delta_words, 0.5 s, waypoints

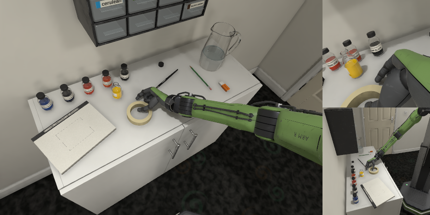R -16 688 465, -78 61 -15, -19 0 98, 27, tips 15 18 124, 15 76 125, 6 44 74, -10 40 66. Camera 708, 9 83 55, 99 -11 0

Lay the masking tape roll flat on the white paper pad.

R right 0 ccw 1 close 12t500509500i500492500m500500501r500500500
